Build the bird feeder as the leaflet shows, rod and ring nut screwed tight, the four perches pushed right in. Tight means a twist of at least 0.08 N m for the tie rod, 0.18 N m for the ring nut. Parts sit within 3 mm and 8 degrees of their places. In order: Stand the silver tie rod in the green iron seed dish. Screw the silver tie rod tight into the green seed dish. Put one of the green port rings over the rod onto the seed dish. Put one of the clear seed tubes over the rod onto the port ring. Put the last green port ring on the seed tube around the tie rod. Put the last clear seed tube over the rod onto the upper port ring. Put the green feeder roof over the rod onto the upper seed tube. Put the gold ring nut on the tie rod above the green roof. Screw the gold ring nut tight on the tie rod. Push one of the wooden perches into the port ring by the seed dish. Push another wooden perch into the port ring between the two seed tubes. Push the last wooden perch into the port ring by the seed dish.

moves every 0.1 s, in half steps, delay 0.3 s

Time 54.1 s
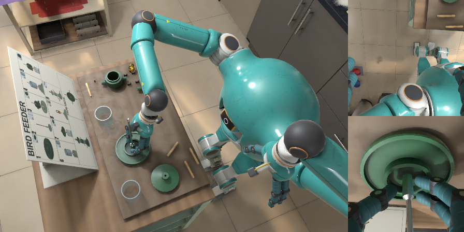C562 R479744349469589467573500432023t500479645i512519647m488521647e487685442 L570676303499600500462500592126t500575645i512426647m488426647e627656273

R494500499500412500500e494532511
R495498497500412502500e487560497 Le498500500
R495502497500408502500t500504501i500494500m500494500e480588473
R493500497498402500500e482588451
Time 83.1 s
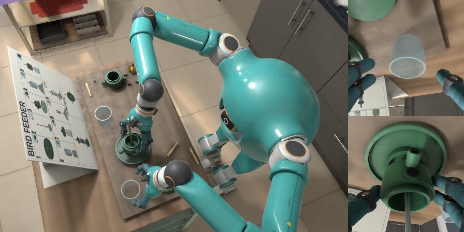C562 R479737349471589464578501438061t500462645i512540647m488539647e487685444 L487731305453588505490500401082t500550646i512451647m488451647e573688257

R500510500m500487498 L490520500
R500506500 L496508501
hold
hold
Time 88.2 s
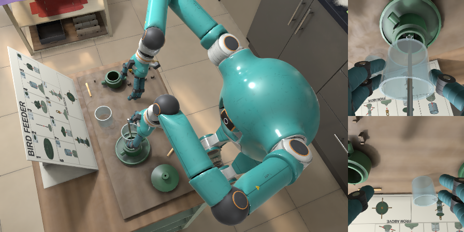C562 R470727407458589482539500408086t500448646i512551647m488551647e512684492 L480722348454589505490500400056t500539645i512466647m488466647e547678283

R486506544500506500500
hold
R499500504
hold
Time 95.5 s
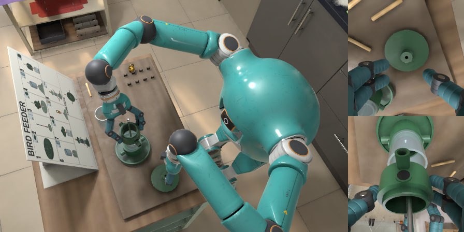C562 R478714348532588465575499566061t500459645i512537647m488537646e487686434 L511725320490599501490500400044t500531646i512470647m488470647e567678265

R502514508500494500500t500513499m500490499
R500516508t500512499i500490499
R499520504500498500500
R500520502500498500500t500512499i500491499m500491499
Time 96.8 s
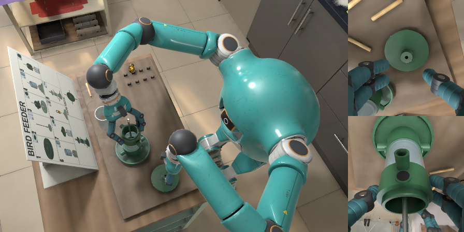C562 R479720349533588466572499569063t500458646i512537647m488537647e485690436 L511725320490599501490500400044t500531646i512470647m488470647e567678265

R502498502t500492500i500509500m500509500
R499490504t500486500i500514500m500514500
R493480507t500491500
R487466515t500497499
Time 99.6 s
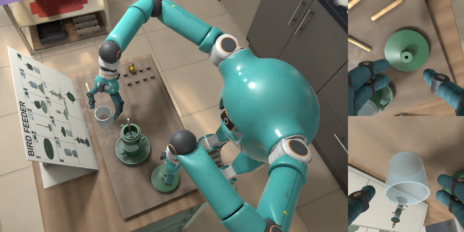C562 R451740380484588456594500465081t500450645i512549647m488549647e494692472 L511725320490599501490500400044t500531646i512470647m488470647e567678265

hold
R500500500
Rt500506500i500495500m500495500
hold
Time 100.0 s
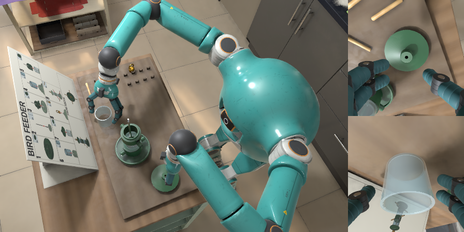C562 R450742379484588456594500465081t500450645i512549647m488549647e493693471 L511725320490599501490500400044t500531646i512470647m488470647e567678265

Ri500495500m500495500
Ri500495500m500495500
Rt500501500i500495500m500495500
Rt500504500i500495500m500495500
Rt500505500i500495500m500495500
Rt500505500i500495500m500495500
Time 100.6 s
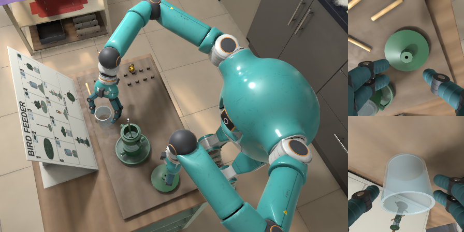C562 R450742379484588456594500465070t500456645i512543647m488543647e493693471 L511725320490599501490500400044t500531646i512470647m488470647e567678265

Rt500505500i500495500m500495500
Rt500505500i500495500m500495500
Rt500502500i500498500m500498500
Rt500508499i500494499m500494499
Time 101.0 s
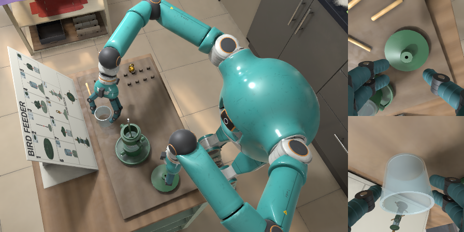C562 R450742379484588456594500465058t500461646i512536647m488536647e493693471 L511725320490599501490500400044t500531646i512470647m488470647e567678265

Rt500514497i500490498m500490498
Rt500517497i500488498m500488498
Rt500517497i500487498m500487498
hold
R500492500
R500480500
R500460500
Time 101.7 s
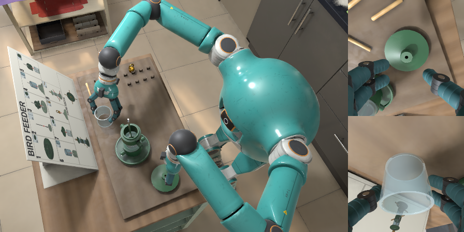C562 R450742379484588456594500465056t500463645i512536647m488535647e493693471 L511725320490599501490500400044t500531646i512470647m488470647e567678265

R500442500e502474491
R502446500
R502472500
hold
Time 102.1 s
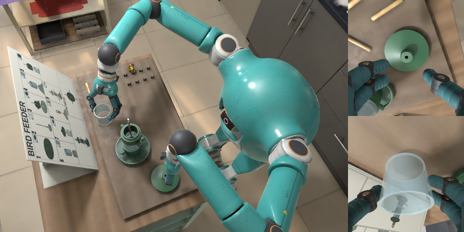C562 R450736379484588456594500465056t500463645i512536647m488535647e493692471 L511725320490599501490500400044t500531646i512470647m488470647e567678265

hold
hold
R510470490
R520436480
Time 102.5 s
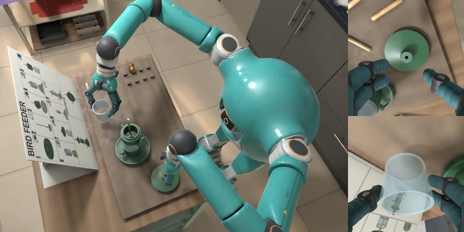C562 R450731379484588456594500465056t500463645i512536647m488535647e494689470 L511725320490599501490500400044t500531646i512470647m488470647e567678265

R530402467
R537386460e497452454
R540376457e499444445
R542378455e503444442
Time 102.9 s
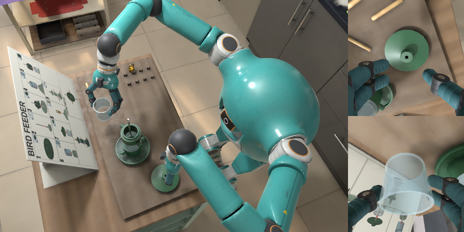C562 R454719375484588456594500465055t500463645i512536647m488535647e493685467 L511725320490599501490500400044t500531646i512470647m488470647e567678265

R545382452500500498500e505444436
R549386449e511442433
R559404441e514444430
R566430435e517450433
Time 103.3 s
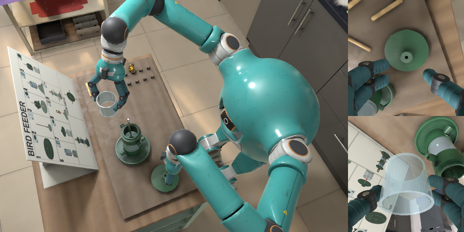C562 R463693365484588456594499465055t500463645i512536647m488535647e494673455 L511725320490599501490500400044t500531646i512470647m488470647e567678265

R559486441
R544542454
R522584477
R507600493
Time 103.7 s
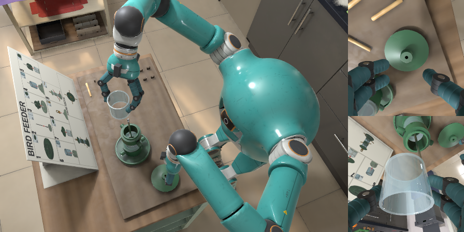C562 R476679352484588456594499465055t500463645i512536647m488535647e497664442 L512725320490599501490500400044t500531646i512470647m488470647e567678265

R500586500500502498500e486530523
R500560500
R502526500
R500510502
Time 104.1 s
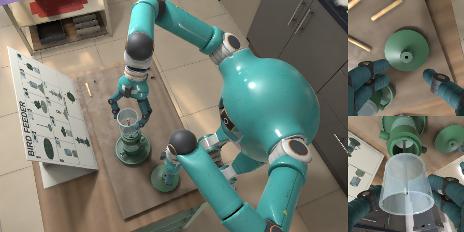C562 R479698349484588456593499464055t500463645i512536647m488535647e493671445 L511725320490599501490500400044t500531646i512470647m488470647e567678265

hold
R500500500
L500502500
R500502500500498500500t500514497i500488498m500489498 L498516498
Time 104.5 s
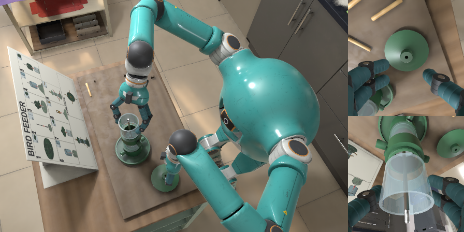C562 R479701349484588456593499464055t500463645i512536647m488535647e493672446 L511725320490599501490500400044t500531646i512470647m488470647e567678265

R500506502t500513498i500489498 L498532498
R500510502t500512498m500490498 L497550496
R500512502500500502500i500490498 L495558497
R500516502i500490499m500491499 L495558497
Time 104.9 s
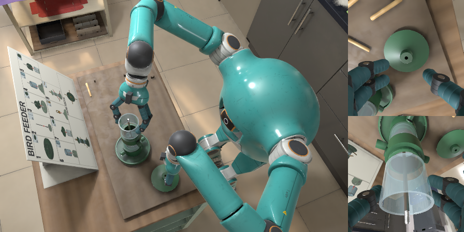C562 R479702349485588456594499465056t500463645i512536647m488535647e493672446 L511728320490599501490500400044t500531646i512470647m488470647e567680264

R500518500t500511499i500491499 L496550501
R500516500 L496536501
R500512500 L498522500
R500506500t500511498 L500510500
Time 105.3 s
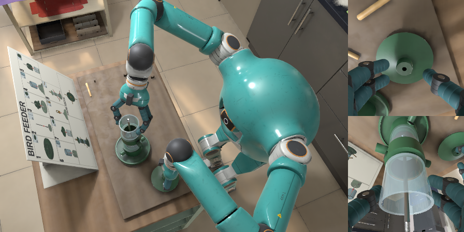C562 R479705349484588456594499465056t500462645i512536647m488535647e492673447 L510739319490600501490500400044t500531646i512470647m488470647e566684263

hold
hold
Lt500495500i500504500m500504500
Li500505500m500505500
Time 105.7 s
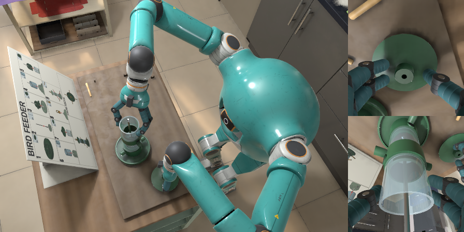C562 R479706349484588456594500465056t500462645i512536647m488535647e492674447 L510743319490599501490500400044t500531646i512470647m488470647e565686262

Lt500495500i500505500m500505500
Lt500495500i500505500m500505500
Lt500495500i500505500m500505500
Lt500495500i500505500m500505500
Lt500495500i500505500m500505500
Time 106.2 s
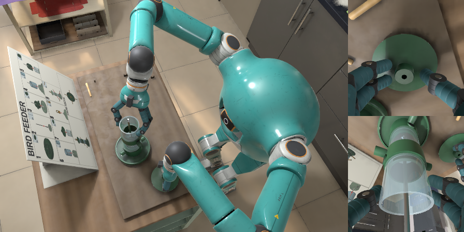C562 R479706349484588456594499465056t500462645i512536647m488535647e492674447 L510743319490599501490500400034t500526646i512475647m488475647e565686262

Lt500495500i500505500m500505500
Lt500495500i500505500m500505500
Lt500500499i500505500m500500499
Lt500500499i500505500m500500499
